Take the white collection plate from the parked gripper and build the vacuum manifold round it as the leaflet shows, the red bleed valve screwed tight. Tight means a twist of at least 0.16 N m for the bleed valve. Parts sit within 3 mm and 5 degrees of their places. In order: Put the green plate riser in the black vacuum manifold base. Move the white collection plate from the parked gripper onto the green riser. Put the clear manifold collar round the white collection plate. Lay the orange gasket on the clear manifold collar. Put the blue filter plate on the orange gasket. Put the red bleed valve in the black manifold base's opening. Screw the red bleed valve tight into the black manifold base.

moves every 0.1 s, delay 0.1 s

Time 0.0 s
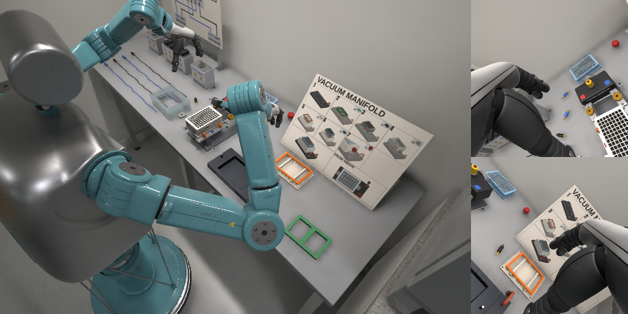C550 R520639389500600500561500579096t515488623i521606624m504606625e515644322 L460623457500600500439500421096t515512623i521394624m504394625e390614466

hold
R503504497500497500500t500506501i500494501m500494500e499499489
R507511491500492500500t500511501i500489501m500488500e496498471
R512519484500486500500t500511501i500488501m500488500e490496453
R517526478500481500500t500512500i500488500m500488500
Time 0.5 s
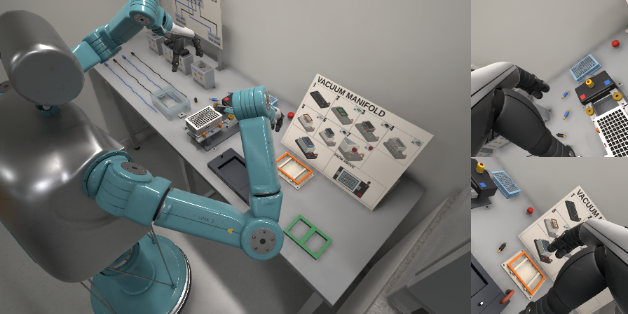C550 R521642386500600500555500584086t515496624i521597626m504598625e514644316 L460623457500600500439500421096t515512623i521394624m504394625e390614466

R520531474500477500500t500512500i500489500m500488500
R522534473500475500500t500512500i500489500m500488500
R523536472500474500500t500512500i500489500m500488500
R524537471500474500500t500511500i500489500m500488500
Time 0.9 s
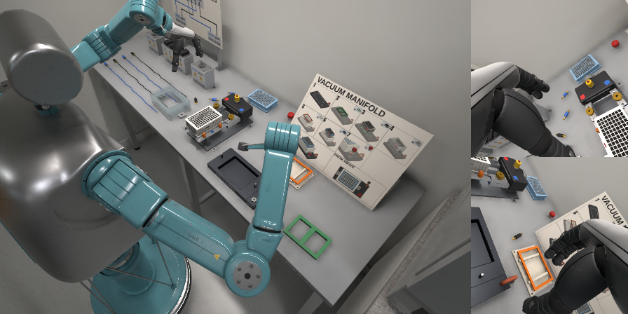C550 R530655376500600500524500597058t515510624i521583626m504583625e507649300 L460623457500600500439500421096t515512623i521394624m504394625e390614466

R523537471499474500500t500510500i500495500m500495500
R523536471499474499500t500502500i500494500m500495500
R523537471499474499500t500502500m500497500
R523537471499473499500t500501500m500498500
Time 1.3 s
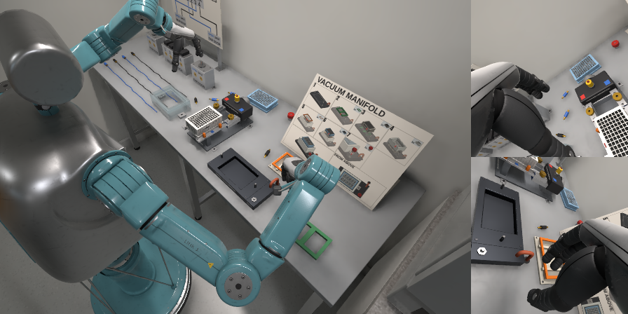C550 R540671363500600501486499599040t515519625i521574626m504575625e502655297 L460623457500600500439500421096t515512623i521394624m504394625e390613466

R523537471499473499500t501511498i500493498m500496499
R523536472500474499500t500501500i500499500m500499500e512487508
R522536473500475499500t499500500i500501500e514485511
R522535474499476499500t499497501
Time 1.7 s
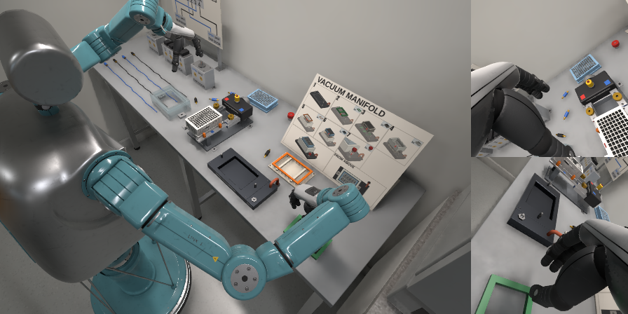C550 R550686351499600501450499587032t516524624i521569625m504571625e505653299 L460623457500600500439500421096t515512623i521394624m504394625e390613466

R518531479499481499500i500502500
R511525487499487499500
R505517493499493499500
R503508497
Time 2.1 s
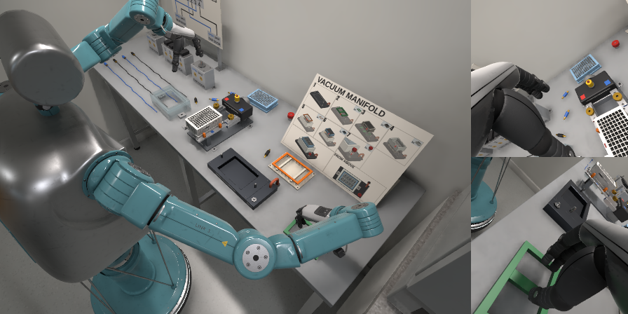C550 R556698344499600500430499572035t515522625i521572625m504572625e510650308 L460623457500600500439500421096t515512623i521394624m504394625e390614466

hold
hold
R500500501500500500500
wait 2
R500507500
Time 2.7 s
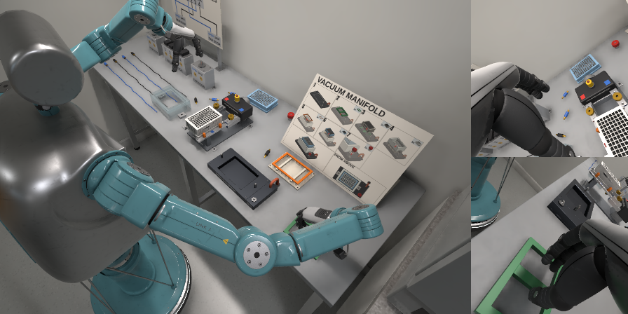C550 R556699343500600500430500571035t515522625i521572625m504572625e510650309 L460623457500600500439500421096t515512623i521394624m504394625e390614466

R501514499t500504500i500498500m500497500
R501516500t500509500i500492500m500492500
R500514500t500513500i500488500m500488500
R500508500t500511500i500488500m500488500
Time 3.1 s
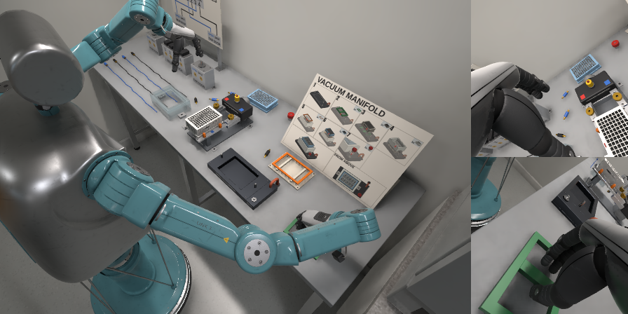C550 R557705343500600500430500571025t515527625i521568625m504567625e510651311 L460623457500600500439500421096t515512623i521394624m504394625e390614466

Rt500503499i500498499m500499499
R500502500t501511496i500495498m500497498
Rt502519493i499491496m500495497
Rt503523491i499487495m500492497
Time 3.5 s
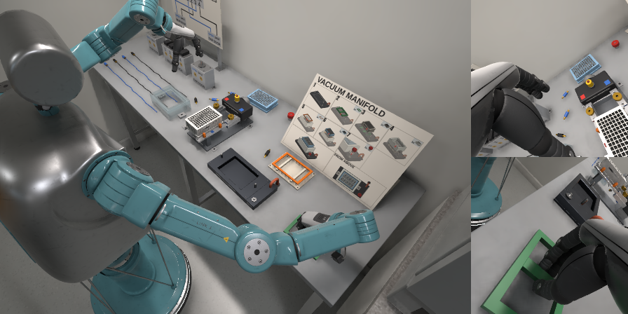C550 R557706343500600500430500571012t515534624i521561625m504561625e510652311 L460623457500600500439500421096t515512623i521394624m504394625e390614466

Rt502521492
hold
R499494501
R497481503
